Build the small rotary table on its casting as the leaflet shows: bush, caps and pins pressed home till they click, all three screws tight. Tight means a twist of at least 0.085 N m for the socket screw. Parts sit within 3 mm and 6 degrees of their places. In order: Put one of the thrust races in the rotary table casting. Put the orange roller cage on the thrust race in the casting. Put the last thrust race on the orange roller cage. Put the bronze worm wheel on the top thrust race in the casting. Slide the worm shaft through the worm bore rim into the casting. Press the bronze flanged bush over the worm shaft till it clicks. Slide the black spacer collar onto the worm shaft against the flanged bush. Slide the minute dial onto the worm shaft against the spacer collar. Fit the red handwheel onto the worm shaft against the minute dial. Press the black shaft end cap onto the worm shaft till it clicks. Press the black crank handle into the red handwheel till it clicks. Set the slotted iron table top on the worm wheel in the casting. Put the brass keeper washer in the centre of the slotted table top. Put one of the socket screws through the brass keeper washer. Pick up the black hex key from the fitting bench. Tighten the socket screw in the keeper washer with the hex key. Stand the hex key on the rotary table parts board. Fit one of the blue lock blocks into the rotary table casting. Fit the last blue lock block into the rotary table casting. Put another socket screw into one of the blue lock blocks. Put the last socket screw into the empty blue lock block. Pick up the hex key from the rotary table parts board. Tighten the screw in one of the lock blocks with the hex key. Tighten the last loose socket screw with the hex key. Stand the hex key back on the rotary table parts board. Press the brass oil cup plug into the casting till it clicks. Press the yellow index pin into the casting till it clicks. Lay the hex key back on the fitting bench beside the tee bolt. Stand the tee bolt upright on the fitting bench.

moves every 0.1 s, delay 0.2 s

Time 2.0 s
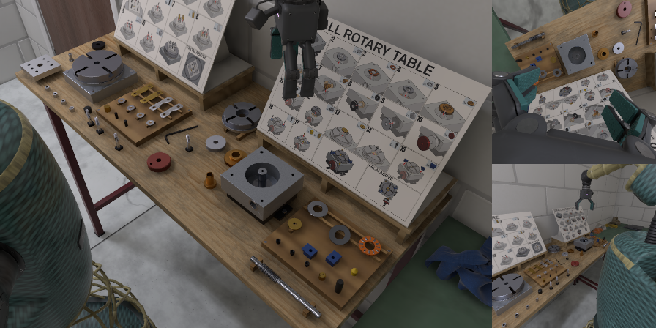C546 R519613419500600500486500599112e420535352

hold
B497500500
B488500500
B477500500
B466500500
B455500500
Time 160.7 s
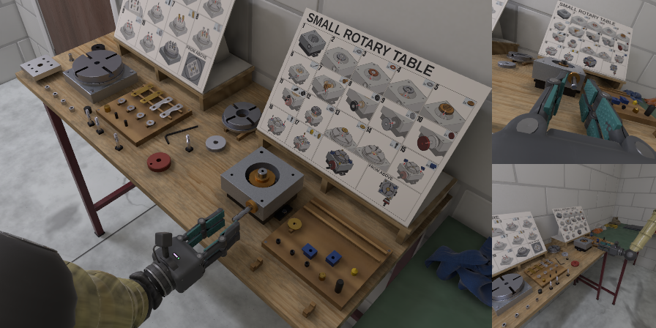C546 R489679384571499571571500429033e454573287

R486487499491500508500
R488487505488500511500
R491488508488500512500
R493488509487500513500e483445538
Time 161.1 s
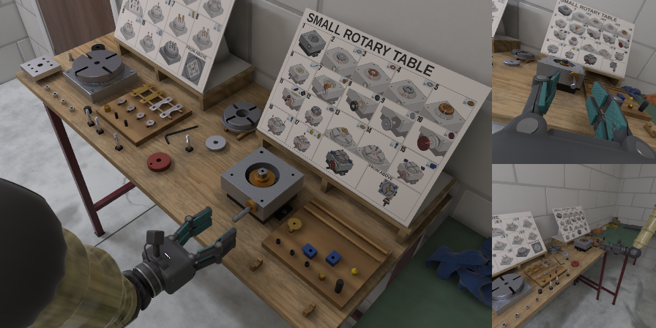C546 R484676381570509571571500430058e452559294

R493490509487500513500
R494490510487500513500
R494490511487500513500
R490490516487500513500
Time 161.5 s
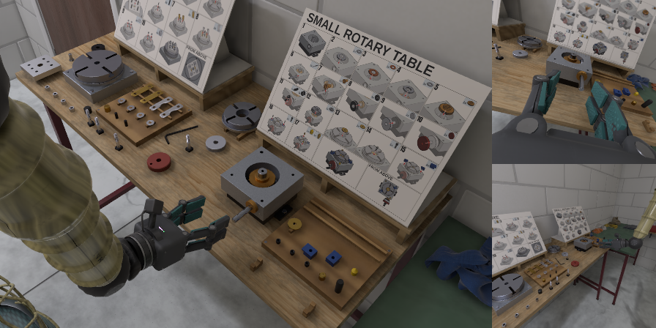C546 R480671384566535567571500430058e445536309

R485489522487500513500e471460539
R480489531486500513500e472466532
R476489538487500513500e474471531
R474490543487500513500e475473540
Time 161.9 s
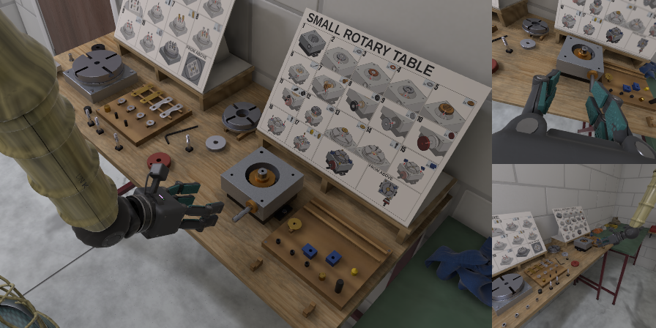C546 R476667391557559557571500430058e434517326

R473490545487500513500e472474549
R472489545487500512500e468475556
R473490543488500512500
R475491541489499512500e459482565
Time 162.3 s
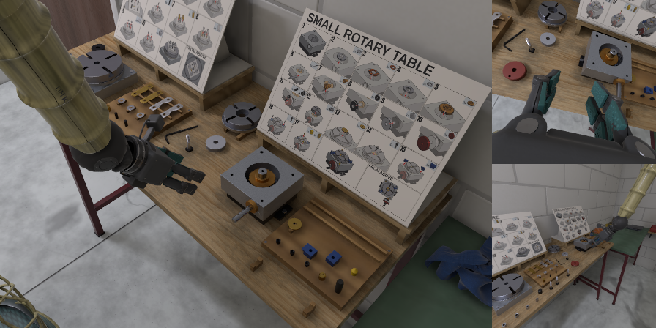C546 R466663409544579543570500429058e422505344

R478492537490499511500
R479492535491500510500
R478492536491500509500
R477493538491499509500
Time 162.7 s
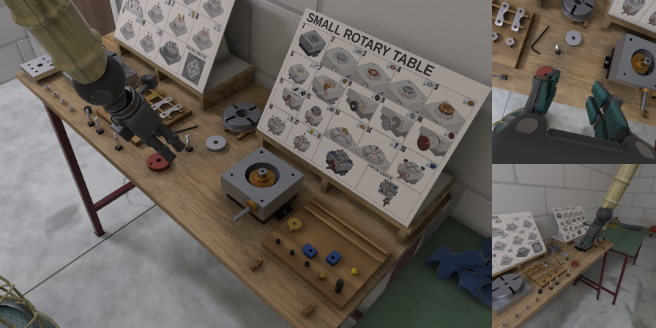C546 R454659427529591528571500429058e404497373

R476495540493498508500e460505550
R476497543495498506500e466508542
R476499544496497504500
R475501546497496502500e473510532
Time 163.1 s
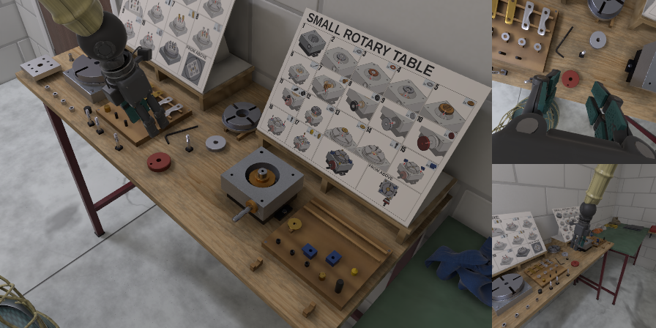C546 R444656444516597516572500430058e382497400

R474501547498496501500
R475500546499496501500
R475500546499496502500e488509517
R475501547499496502500e501507510
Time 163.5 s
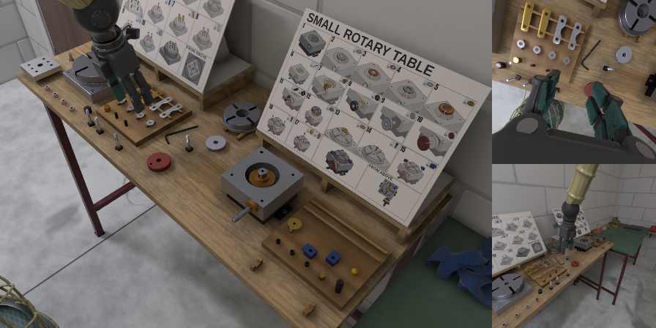C546 R432657464512599512575499434058e368502416

R481501536499497501500e505505506
R491500517
hold
R500499499
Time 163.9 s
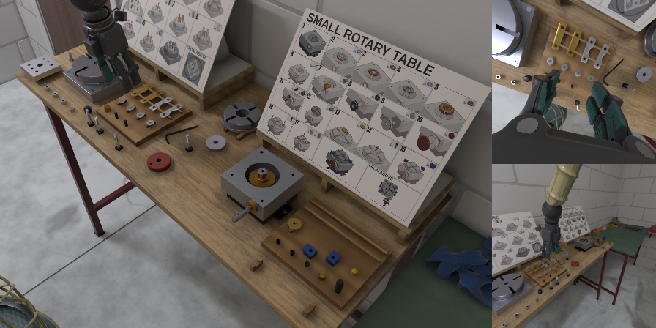C546 R422657483509599509579498438058e365506422

hold
hold
hold
hold
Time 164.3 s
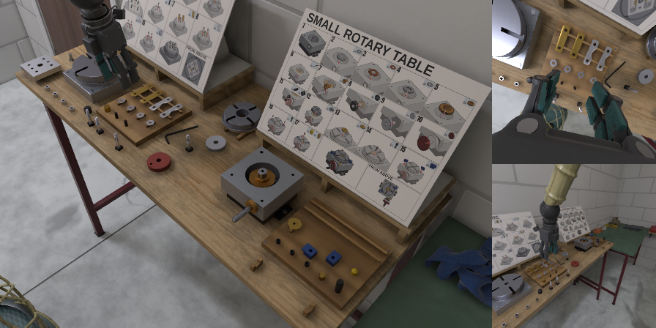C546 R421657483509599510579499438058e365506422

R501500499
R501500499
hold
hold
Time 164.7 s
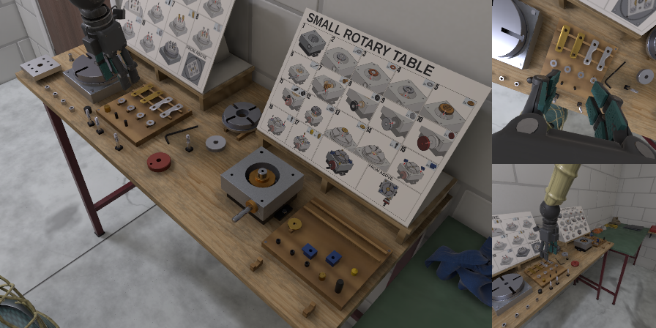C546 R422657483509599510579499438058e365506422

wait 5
R497500505500497500500
R493501512499494500500e504502502
R488501523499490501500
R484500531498486501500e506507507
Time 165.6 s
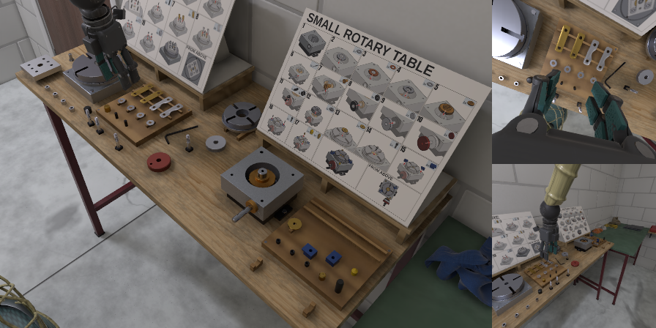C546 R421657484509599510580499440058e366506422

R481500536498483500500
R481501536498483500500e509510510
R480501537498482501500
R481501537498482501500e511512511
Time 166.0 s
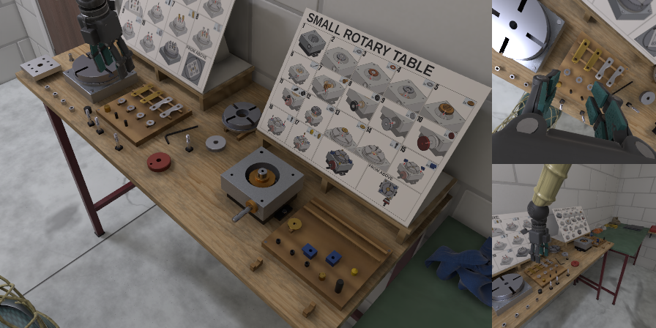C546 R415657496507599509590498457058e367509426

R479501538498482501500
R479500538499483501500
R479500537499483500500e504515515
R479501536498482500500
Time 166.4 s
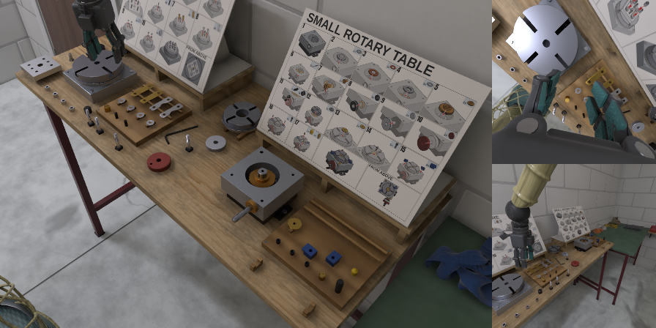C546 R406658513503600506598498483058e371514431

R480501536498482501500
R479501537498482501500e509520516
R478500538499483501500
R480501539499483501500e506524519
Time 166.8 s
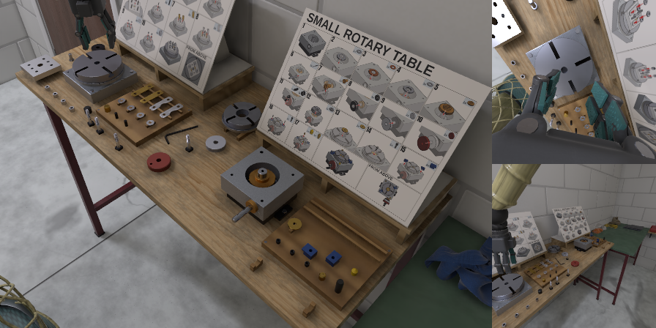C546 R397658529502600503599498510058e372522439

R480504540498482500500
R481507543499482500500
R482512545500483500500e504539526
R484516546500485500500e513546525
